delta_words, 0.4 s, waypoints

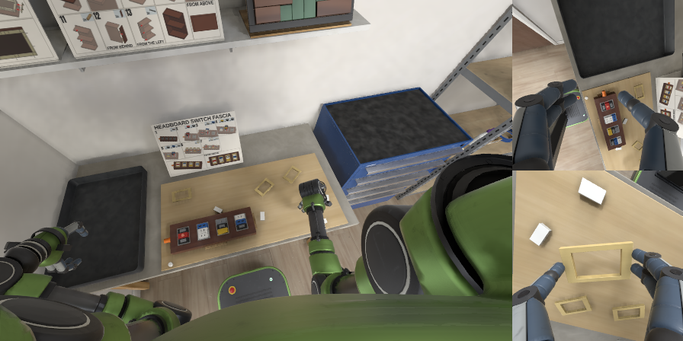R 259 917 379, 0 100 0, -73 0 -68, 96, tips 0 -57 146, 12 56 146, -12 56 146. L -523 629 116, -19 97 16, 9 -14 99, 59, tips 0 39 145, 12 -38 147, -12 -38 146. Base. Head -14 59. Camera 1010, 0 86 52, 100 0 0

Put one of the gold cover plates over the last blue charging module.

R left 138 up 7 away 5 ccw 25 close 15t500506501i500495501m500494501 L away 1t500500500i500500500m500500500 B500500500 E501500
